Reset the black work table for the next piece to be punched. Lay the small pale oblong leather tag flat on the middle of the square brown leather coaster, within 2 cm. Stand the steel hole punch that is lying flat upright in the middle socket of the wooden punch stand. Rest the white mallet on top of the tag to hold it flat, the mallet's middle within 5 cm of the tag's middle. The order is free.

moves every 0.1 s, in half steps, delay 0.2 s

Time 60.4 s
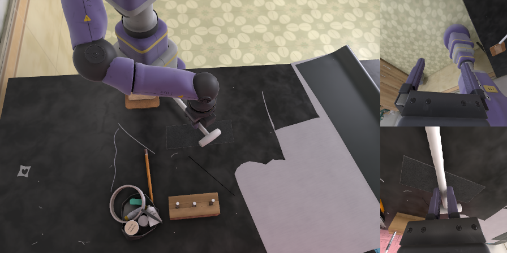C566 R514669327501600499578500563012e461605331 L570579422500600500437500422068e539540469

R455494528502474501500
R458496528502474501500
R458498528502474501500
R458500531500474500500
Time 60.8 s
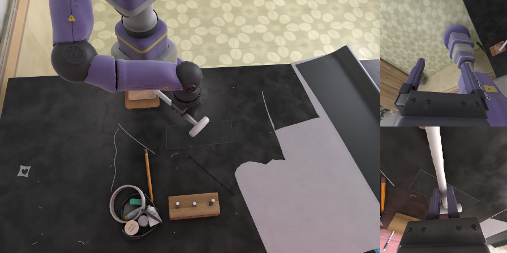C566 R505667332500600500565500576012e452604329 L570579422500600500437500422068e539540469

R459498529500474500500
R459498526500474503500
R462500526500474503500
R466502524500474500500
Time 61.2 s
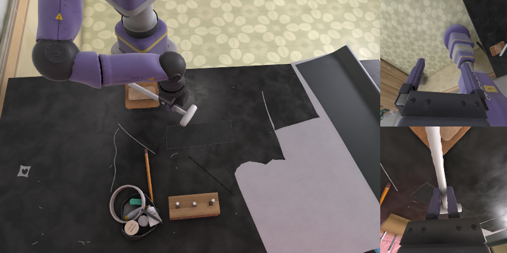C566 R496667339500600500548500588012e444603329 L569579422500600500437500422068e539540469

R467502522500474500500
R468502521502474501500
R468500521502474501500
R470500519500474500500
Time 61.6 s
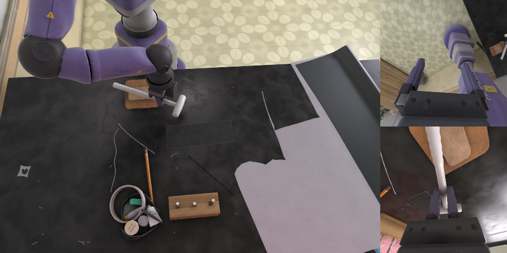C566 R489668344500600500530500596012e439602329 L569579422500600500437500422068e539540469

R472504519500474500500
R475506519500474503500
R476504517500474503500
R478504515500476500500
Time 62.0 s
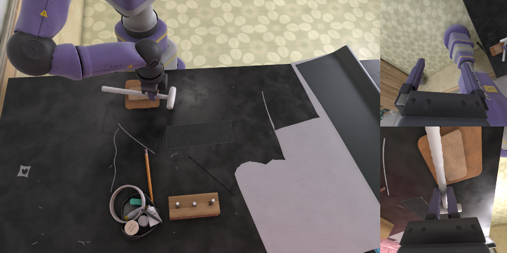C566 R483669348499600500510500600012e434600329 L569579422500600500437500422068e539540469

R480506515500480500500
R483506515500484500500e501496498
R487506513
R489506511500498500500
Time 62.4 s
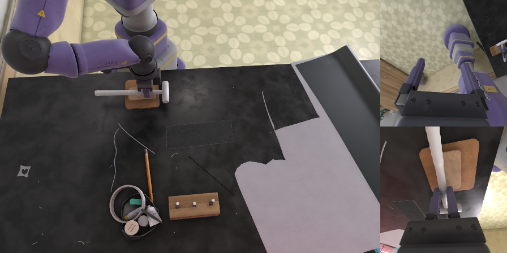C566 R478670351499600500493500600012e432600330 L569579422500600500437500422068e539540469

R488506509
R491506505
R495504503
R498502503
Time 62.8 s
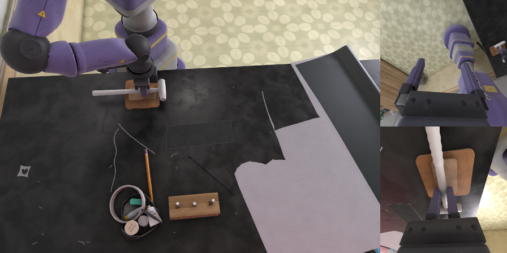C566 R476672353499600500490500600012e432600330 L569579422500600500437500422068e539540469

R496502502
hold
hold
hold
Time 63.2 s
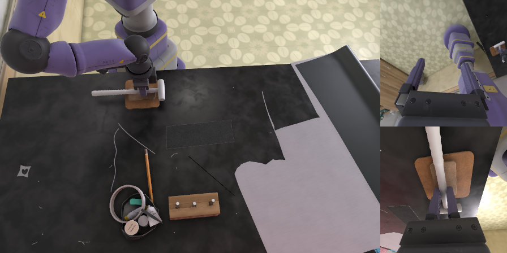C566 R475673353499600500490500600012e431600330 L570579422500600500437500422068e539540469

R498500503
R499502504
R499504504
R498504506
R496504505
R496504505
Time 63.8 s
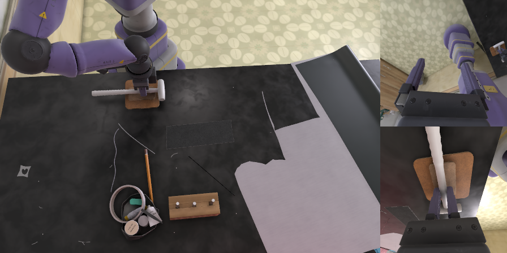C566 R475673353499600500490500600012e431601330 L569579422500600500437500422068e539540469

R498504503
R499504502
R499504502
hold
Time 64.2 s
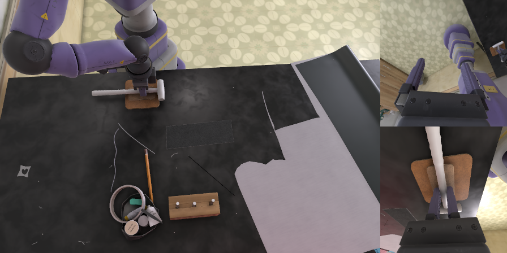C566 R475675354499600500490500600012e432602331 L569579422500600500437500422068e539540469

R499500502
hold
hold
R499500502500500500518
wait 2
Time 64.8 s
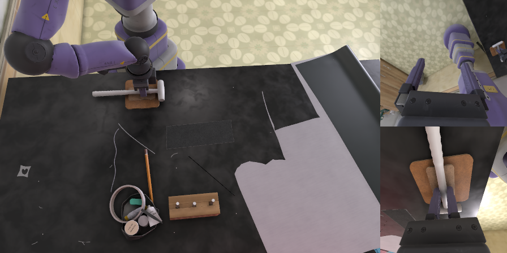C566 R475675354499600500490500600012e432602331 L569579422500600500437500422068e539540469

hold
hold
hold
hold
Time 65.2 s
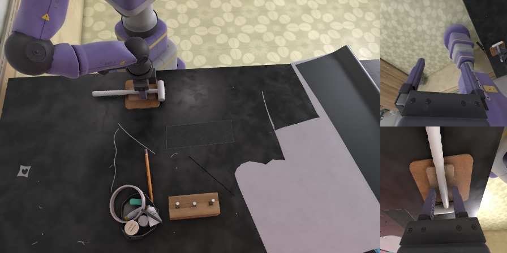C566 R475676354499600500490500600030e432602331 L569579422500600500437500422068e539540469

hold
hold
R497498500
R499496502
R499492502
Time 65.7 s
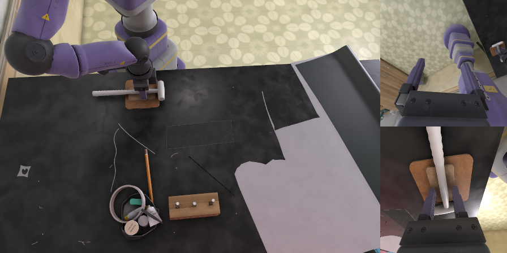C566 R475676354499600500490500600030e432602331 L569579422500600500437500422068e539540469

R499490502
R497486500
R498484499
R500482497
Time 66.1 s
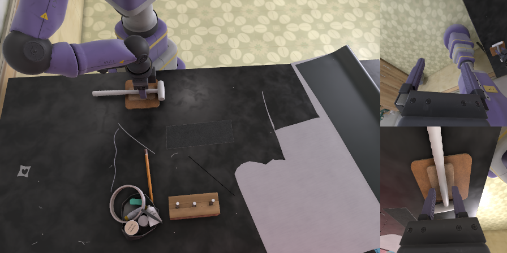C566 R475674354499600500490500600030e432602331 L569579422500600500437500422068e539540469

R500480497
R498480496
R498480496500500500503
R498482493
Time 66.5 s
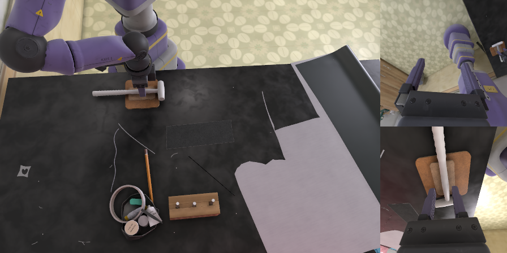C566 R475670353499600500490500600030e430599330 L570579422500600500437500422068e539540469

R497484490498500499507
R496484489
R496484486501498498504
R495484483
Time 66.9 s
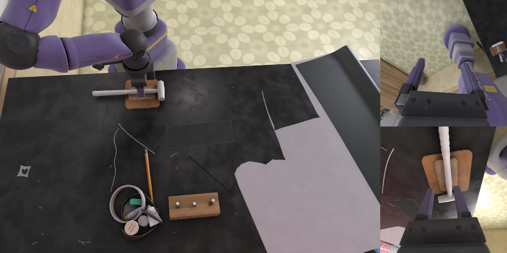C566 R475666351499600500490500600037e429597330 L569579422500600500437500422068e539540469

R495486481500500500504
R494486478
R493486477500500500505
R491486473
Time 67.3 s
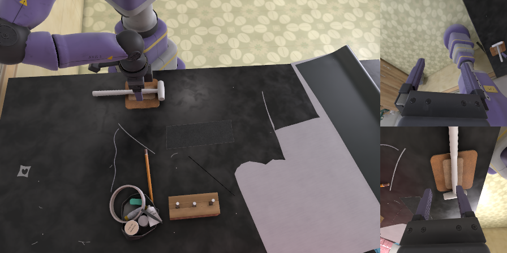C566 R474663347500600500490500599045e426594330 L569579422500600500437500422068e539540469

R489486469498500499504
R486486463
R484486459500500500504
R483486454
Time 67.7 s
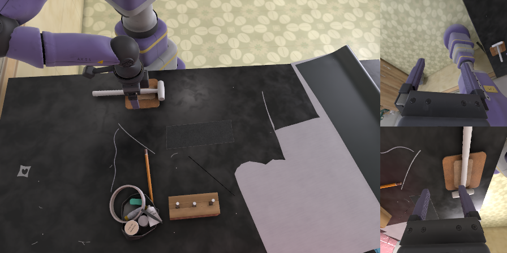C566 R472660340500600500489500599054e422590331 L569579422500600500437500422068e539540469

R481488452500500500504
R482488448
R486488443498500499504
R486488443
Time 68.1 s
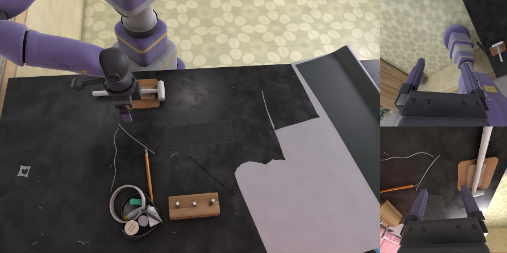C566 R469657330500600501489499599062e418586333 L569579422500600500437500422068e539540469

R488490447
R488494457
R489496469
R492496478
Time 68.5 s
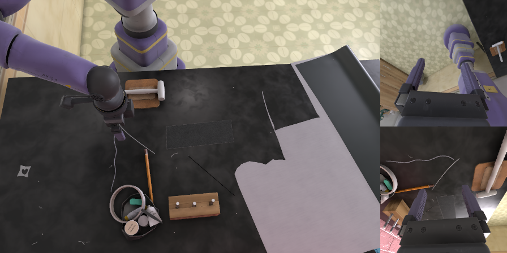C566 R466655317501600501489499599066e417585334 L569579422500600500437500422068e539540469

R496496486
hold
hold
hold
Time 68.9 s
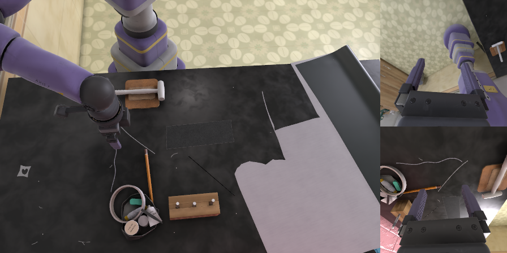C566 R465655313501600500489500599066e417584334 L569579422500600500437500422068e539540469

R499498502
hold
hold
hold
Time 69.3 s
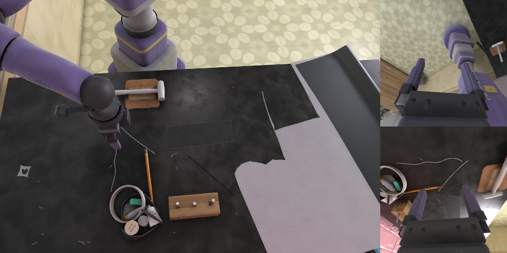C566 R465655312501600500489500599066e417585334 L569579422500600500437500422068e539540469

hold
hold
hold
hold
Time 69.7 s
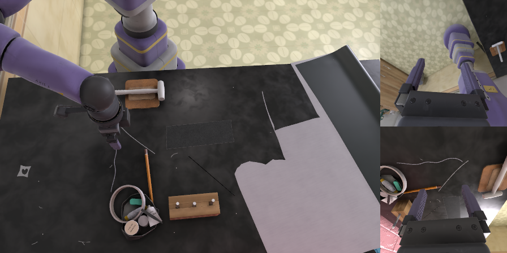C566 R465655312501600500489500599066e417584334 L569579422500600500437500422068e539540469

done
